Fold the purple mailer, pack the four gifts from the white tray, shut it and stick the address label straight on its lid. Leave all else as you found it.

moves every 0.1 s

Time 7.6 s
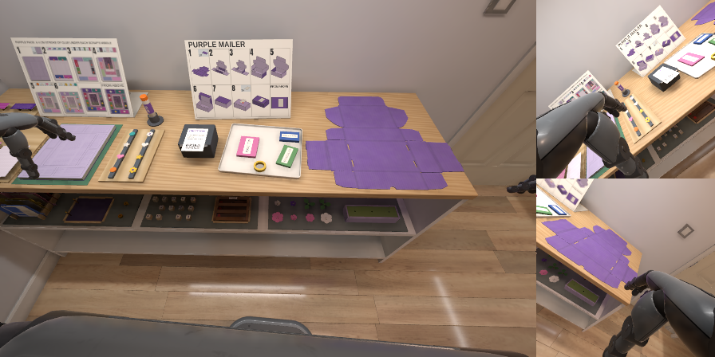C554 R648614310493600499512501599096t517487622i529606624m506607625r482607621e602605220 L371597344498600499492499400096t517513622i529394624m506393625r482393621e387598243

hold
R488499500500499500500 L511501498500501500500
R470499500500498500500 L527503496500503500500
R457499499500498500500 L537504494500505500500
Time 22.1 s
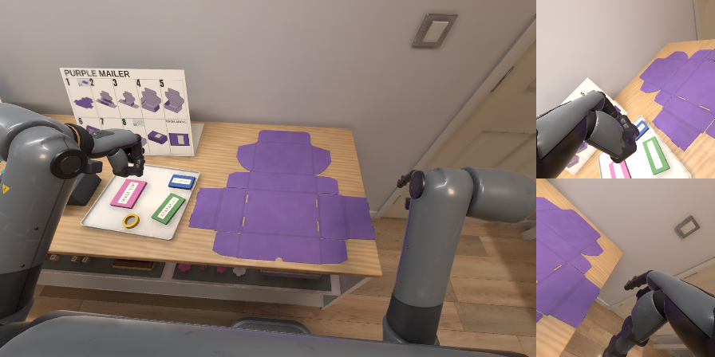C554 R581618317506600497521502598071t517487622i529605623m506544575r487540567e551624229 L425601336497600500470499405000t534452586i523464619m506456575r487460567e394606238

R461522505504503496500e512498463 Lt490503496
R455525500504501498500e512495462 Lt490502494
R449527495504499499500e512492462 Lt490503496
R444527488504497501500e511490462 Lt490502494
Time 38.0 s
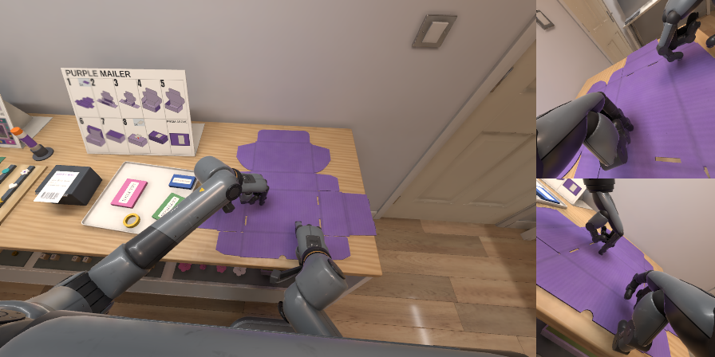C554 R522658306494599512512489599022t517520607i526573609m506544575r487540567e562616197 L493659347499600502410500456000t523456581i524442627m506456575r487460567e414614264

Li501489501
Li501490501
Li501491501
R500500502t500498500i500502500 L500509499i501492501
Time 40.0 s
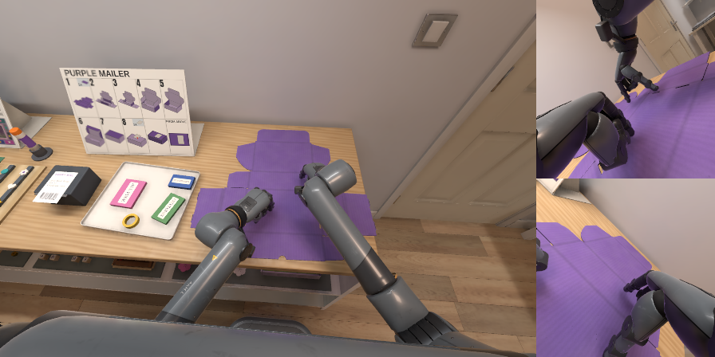C554 R532656355493600497492502600069t517487622i529601625m506544575r487540567e567621248 L499655339526589537445545430000t523456581i524453623m506456575r487460567e431622224

hold
R500500499
hold
hold
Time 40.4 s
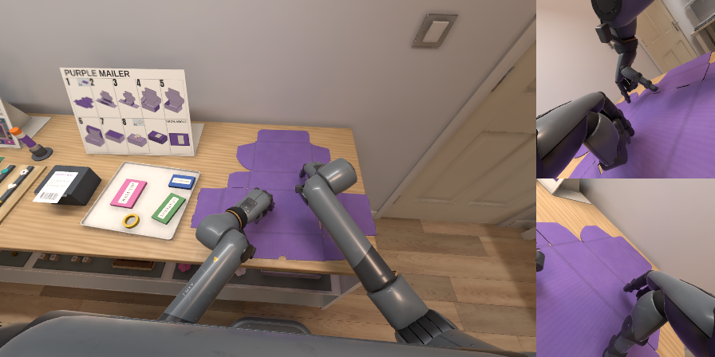C554 R532656355493600498492502600069t517487622i529601625m506544575r487540567e568621248 L500655339527589538446546430000t523456581i524453623m506456575r487460567e432622224

hold
R500500499
hold
hold
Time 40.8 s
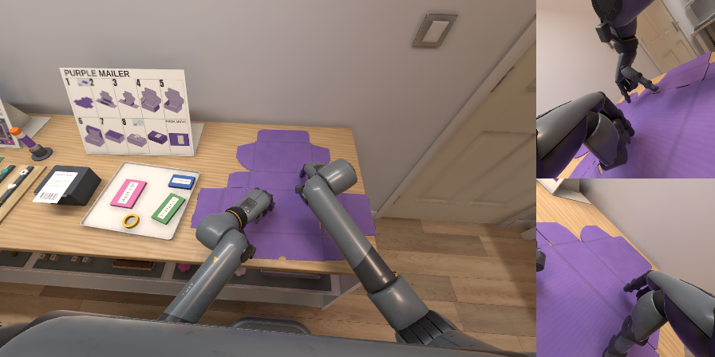C554 R532656355493600498492502600069t517487622i529601625m506544575r487540567e568621248 L500655339527589538446546430000t523456581i524453623m506456575r487460567e432622224

R500500499
hold
R500501500 L500501499e498500501
R500504500 L500504500e496500502
R499506500 L500506500e495500503
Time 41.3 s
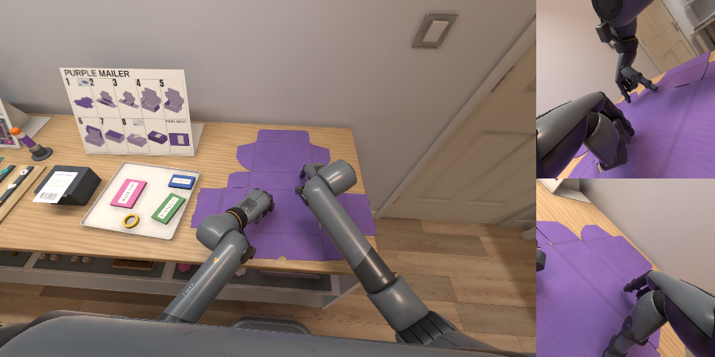C554 R532657355493600498492502600069t517487622i529601625m506544575r487540567e568621248 L500656339527589538446546430000t523456581i524453623m506456575r487460567e431622224

R499508500 L500507500e495499503
R499508501 L500507500
R500508500 L500506500
R500506500 L500506500
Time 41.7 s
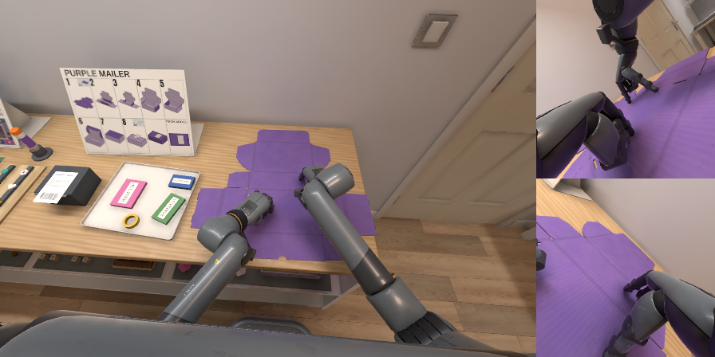C554 R532661355493600498492502600069t517487622i529601625m506544575r487540567e567621248 L500659339527589538446546430000t523456581i523453623m506456575r487460567e430622225

Li500496502
Ri501505499 Li500496502
Ri501505498 Li500498501
Ri501505498 Li500502499
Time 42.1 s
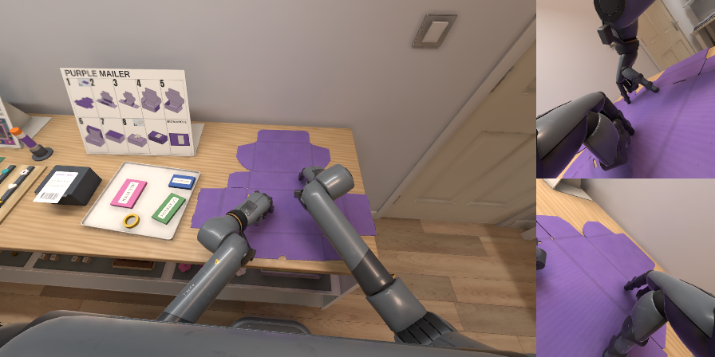C554 R532661355493600498492501600071t517487622i529605624m506544575r487540567e567621248 L500659339527589538446546430000t523456581i524451624m506456575r487460567e429622225

Li500503499
hold
R500500501 Li500503499
Ri500499501 Li500503499
Ri500498501
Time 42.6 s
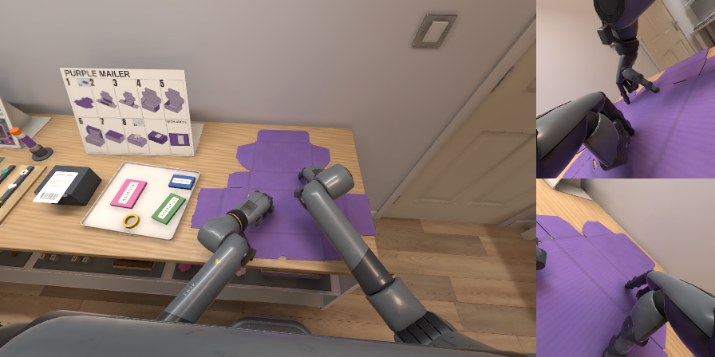C554 R532661355493600498492502600072t517487622i529607623m506544575r487540567e567621248 L500659339527589538446546430000t523456581i524452624m506456575r487460567e429622225

Li500503499
Li500503499
Li500504499
R500502500 L500503499
R500503500i500498501 L500504499
R501503500 L501504498
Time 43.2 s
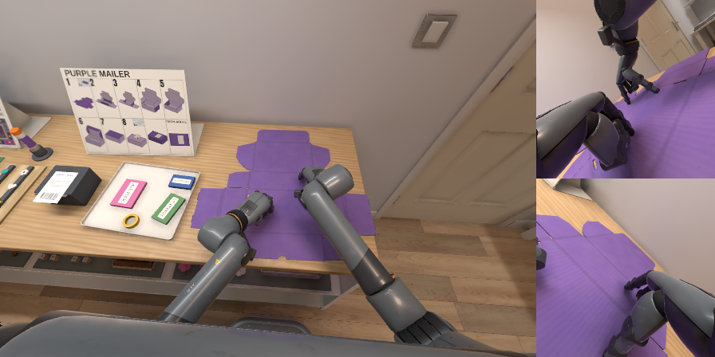C554 R532661355493600498492501600072t517487622i529606624m506544575r487540567e567621248 L500659339527588538446547430000t523456581i524452624m506456575r487460567e430622225

R503503499 L502504498i500504498
R504503498 L504504498
R505503497 L505504497
R505503497 L505505496i500501500
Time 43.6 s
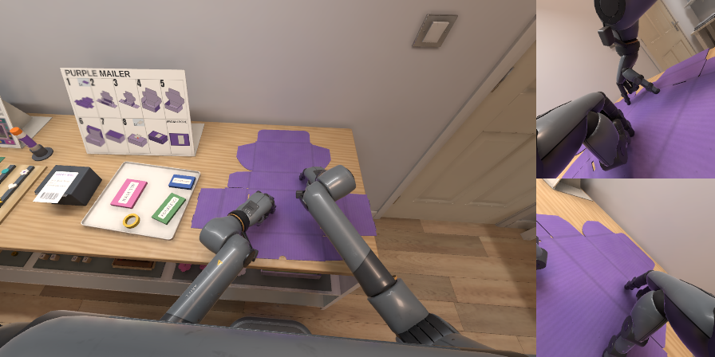C554 R533661355493600498492501600072t517487622i529606623m506544575r487540567e568621247 L501659339527588538446547430000t523456580i523454623m506456575r487460567e431622225

R506503497 L505505497
R509503496500501500500 L507505496i500502499
R513502495i500497501 L511504495i500503498
R515502494t499501500 L514504494499501501500
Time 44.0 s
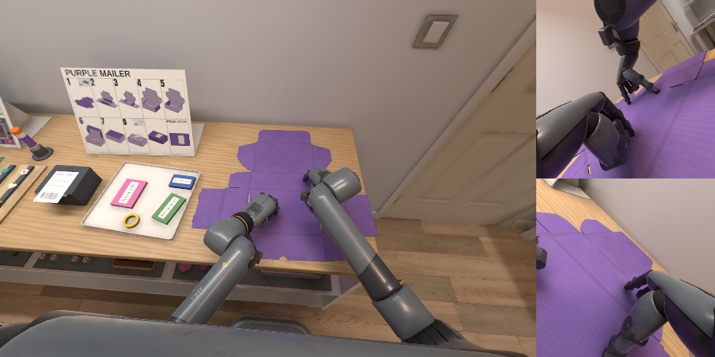C554 R536661353493600499492501600071t518487622i529606624m506544575r487540567e570621245 L504659338527588538446547430000t523456580i523454623m506456575r487460567e434622224

R516503493499501500500 L514505494i500501500
R515503493 L514505494499501500500i500498501
R515503493499501499500 L514505493499501500500i500499500
R515503493t499500500 L514504494i500503498
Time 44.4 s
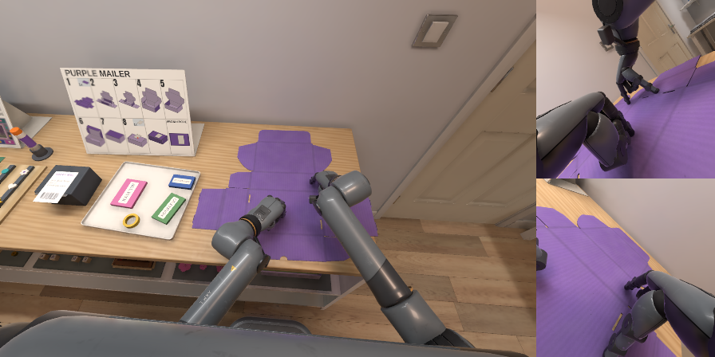C554 R542661350493600498493501600070t517488622i529605624m506544575r487540567e572621241 L510659335528589537445546431000t523457581i523453624m506456575r487460567e437622223

R515503493500501500500 L514504494499501501500i500502499
R515503493t499500500 L514504493i500501499
R515503494499501500500 L513504493500501500500
R515503494499501499500 L513504494500501500500
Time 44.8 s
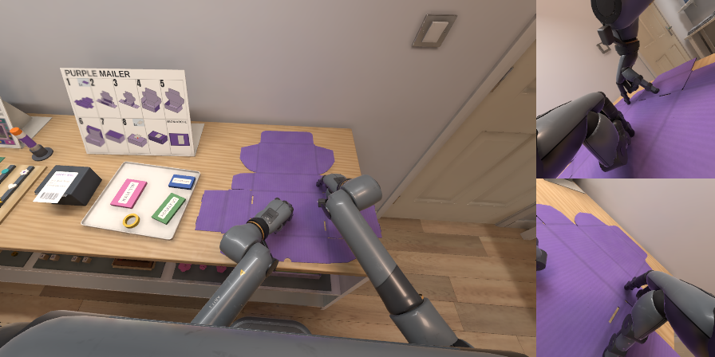C554 R547661348492600499495501600071t517487622i529605624m506544575r487540567e575621238 L515659333528588537444547432000t523457581i523454623m506456575r487460567e441622221

R515502493 L514504494
R516502493500501500500 L514504493499501501500
R516503493 L514503493i500500499
R515503493499501500500 L514504493499501500500
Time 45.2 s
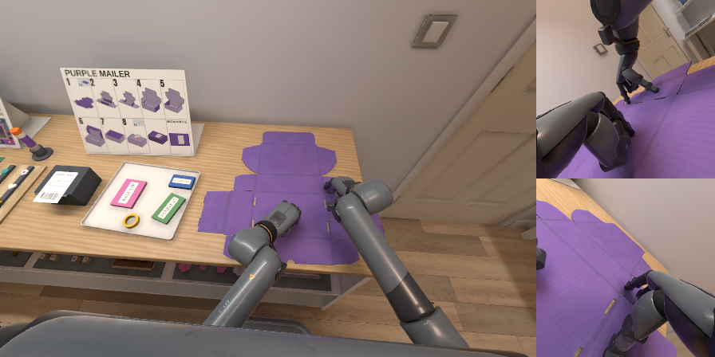C554 R553661345492600499496501600070t517487622i529605624m506544575r487540567e577620234 L521659330528589537443546432000t523457581i523454623m506456575r487460567e445622220

R515503493t500500499 L514504494
R515503493499501499500 L514504494500501500500e506500500
R515502493 L514503494i500499500
R515502493500501500500t500499499 L513503494499501501500
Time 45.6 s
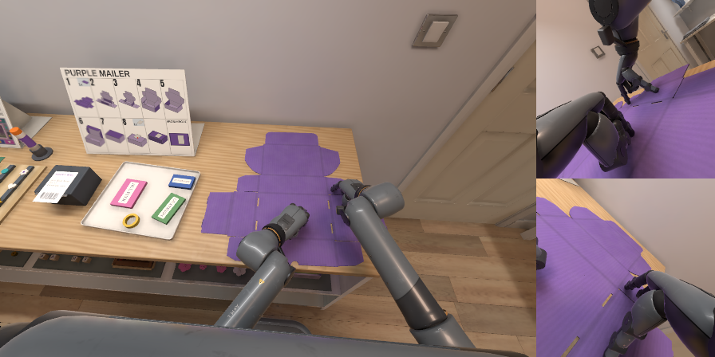C554 R559661342493600499497501600071t517487621i529606624m506544575r487540567e580620231 L526659328529588537442547433000t523457581i523454623m506456575r487460567e448621219

R515502493500502500500 L514503494e504500501
R515502493t500500501i500497500 L514503493499501500500
R514502493 L513503494500501500500
R515502494499501500500 L514503494500501500500i500499500e506499500
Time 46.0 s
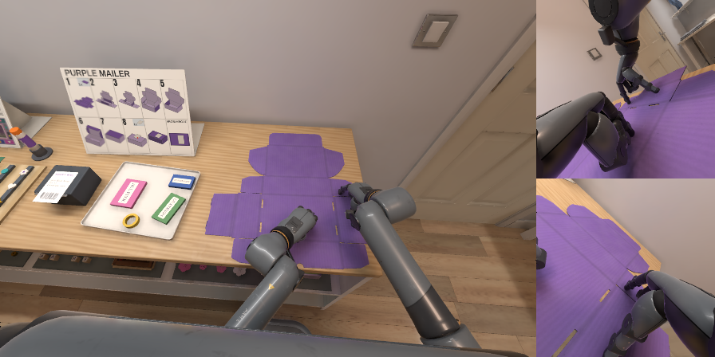C554 R564661340493600499498500600071t517487621i529604623m506544575r487540567e582619227 L531659326529589536442546433000t523457581i523454623m506456575r487460567e451621219

R515502494i500496501 L514503494
R515502493t500501500i500495502 L513503494i500498501e505500501
R514502493499501499500i499494502 L513503494499501500500
R510502495i499492502 L509503496i500499500
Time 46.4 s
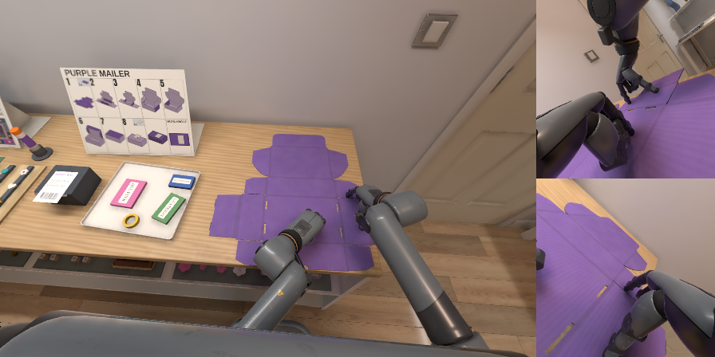C554 R570661337493600499499501600069t517487621i529602624m506544575r487540567e585617224 L537659323530589536441546434000t523456581i524452624m506456575r487460567e452621219

Ri499492502
Ri499492502 Li500501500
R502503499i499492502 L501503499i500499500
Ri499491502 Li500499500
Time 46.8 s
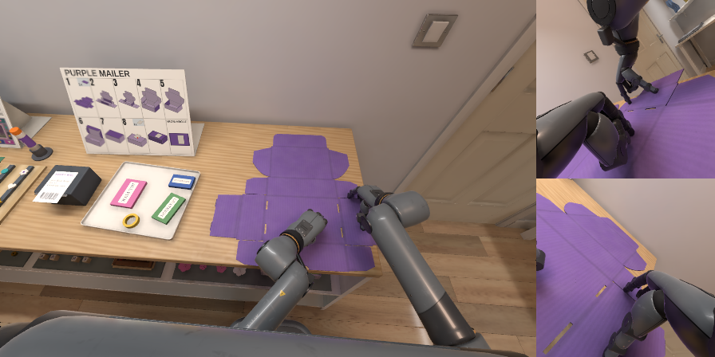C554 R570661337493600500499500600067t517487621i528599625m506544575r487540567e585617224 L537659323530589536441546434000t523456581i524452624m506456575r487460567e453621219

Li500501500
Li500502499
Ri499492501 Li500503499
Li500502499
Li500503499
Li500502500
Li500503499
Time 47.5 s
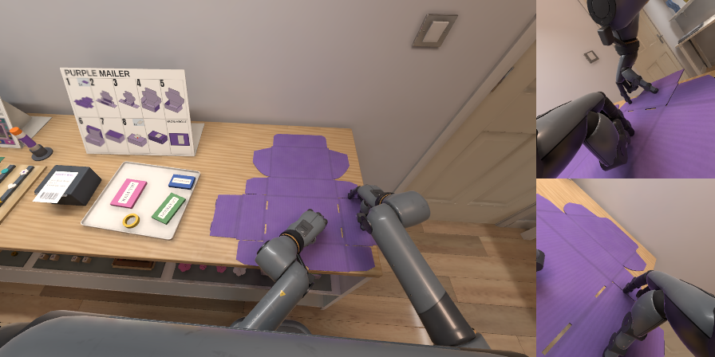C554 R570661337493600500499500600066t517488621i528596626m506544575r487540567e585617224 L537659323530589536441547434000t523456580i524453624m506456575r487460567e453621219

Li500502499
Li500501500
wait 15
R501502498 L500502500
R501490498 L500493500e494501503
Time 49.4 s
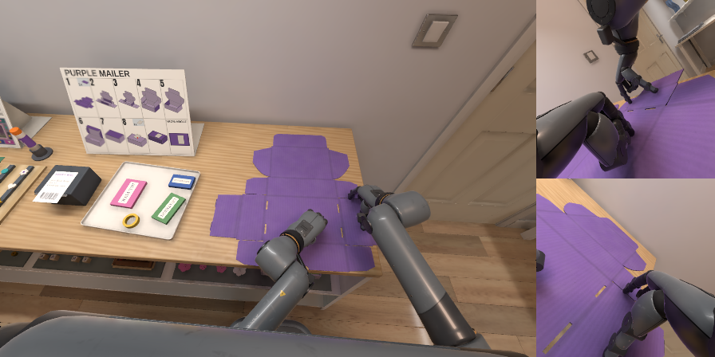C554 R570660337493600499500501600065t517488621i528594626m506544575r487540567e585617224 L537658323530589535441546434000t523457581i523453624m506456575r487460567e453621219

R500478500 L499484501
R494478511i501506499 L490486505500499500500e486503505
R488488521i501513498 L480495508500498500500
R485493526i501513497 L474500511500498500500
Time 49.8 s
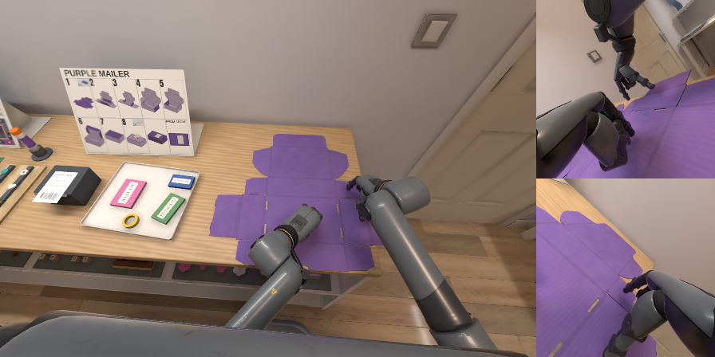C554 R567653342493600498500502600067t517488622i529601625m506544575r487540567e585617229 L531654325529589536442546433000t523457581i523453624m506456575r487460567e447622221

R487495524 L476500511500498500500
R491497515 L485500506
hold
hold
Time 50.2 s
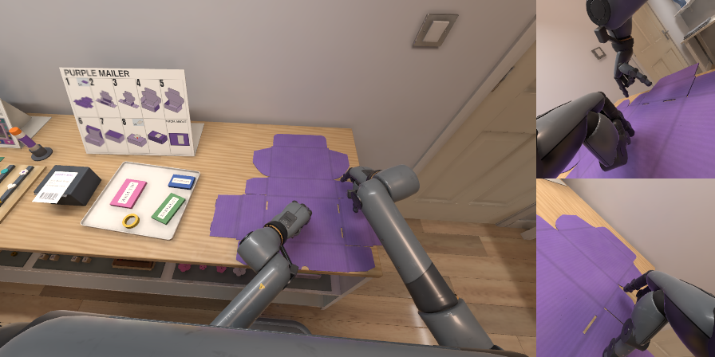C554 R564652347493600498500502600068t517488622i529601625m506544575r487540567e583618236 L526654327528589536443546432000t523457581i523453624m506456575r487460567e442622222

L501500500
hold
Rt500499500
hold
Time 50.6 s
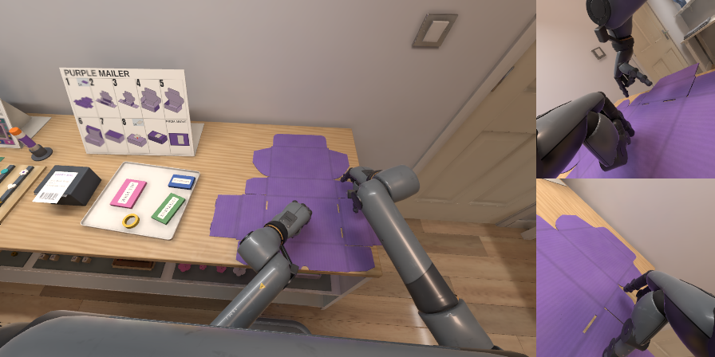C554 R564652347493600498500502600068t517487621i529601625m506544575r487540567e583618236 L526654327528589536443546432000t523457581i523453624m506456575r487460567e443622222

L500500500
hold
hold
hold
Rt502522502
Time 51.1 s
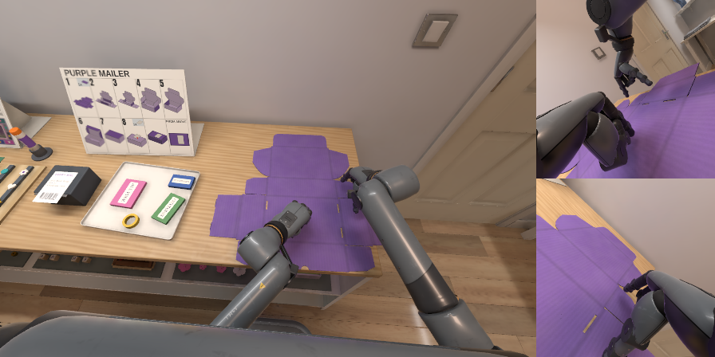C554 R564652347493600498500502600069t517487621i529601625m506544575r487540567e583618236 L526654328528589536443546432000t523457581i523453624m506456575r487460567e443622222

Rt504532504
Rt504536502
Rt505538495
Rt505539488
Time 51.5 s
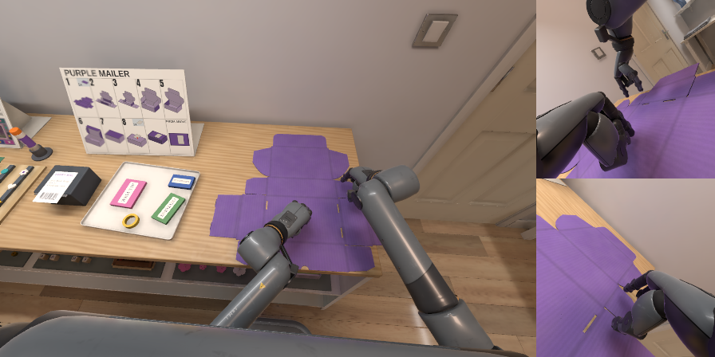C554 R564652347493600498500502600022t523533623i529601625m506544575r487540567e583618236 L526654328528589536443546432000t523457581i523453624m506456575r487460567e442622222

Rt505537483
Rt505532478
Rt505527477
Rt504520480
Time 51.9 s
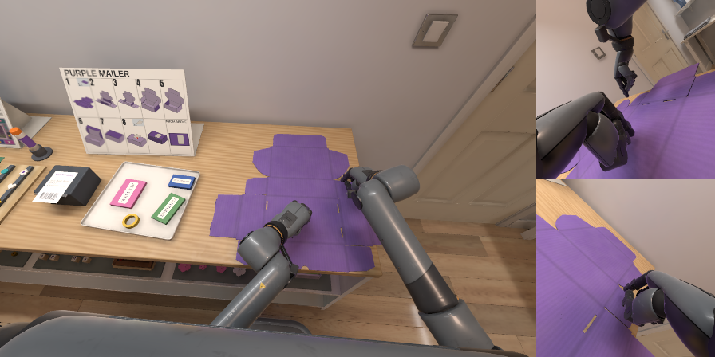C554 R564652347493600498500502600000t529574597i529601625m506544575r487540567e583618236 L526654328528589536443546432000t523457581i523453624m506456575r487460567e442622222

Rt502512487
hold
hold
Rt502505494i501505498m500500501
Rt509507496i502517492m500500515r500499506
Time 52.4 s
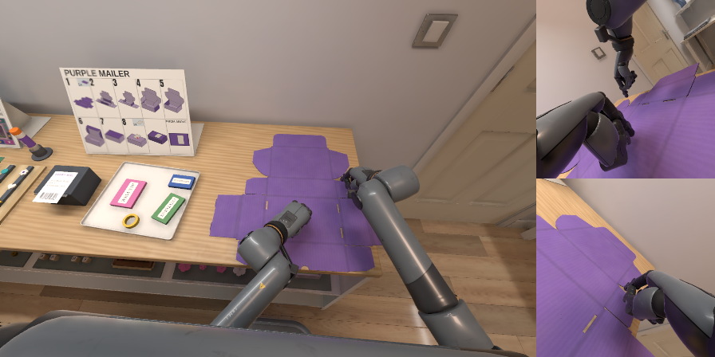C554 R564652347493600498500502600000t530578594i529604624m506544575r487540567e583618236 L526654328528589536443546432000t523457581i523453624m506456575r487460567e442622222

Rt517512494i503527484m500529544r500509533
Rt521516491i503530479m500581542r497550552
Rt518517486i503523481m500600511r492593530
Rt511513486i502513488m500574485r492593495
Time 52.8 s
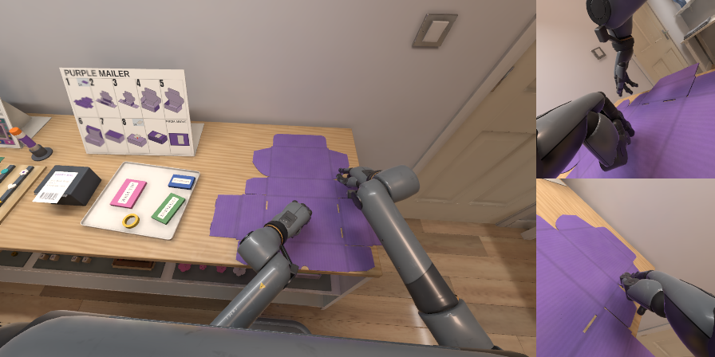C554 R564652347493600498500502600006t552591587i532631609m506597627r486567615e583618236 L526654328528589536443546432000t523457581i523453624m506456575r487460567e442622222

Ri501507493r494556476
Rt500502497i500500499m500507495
Rt501492505i498480515m500481511r500497502
Rt496479511i494446526m500434515r505453520
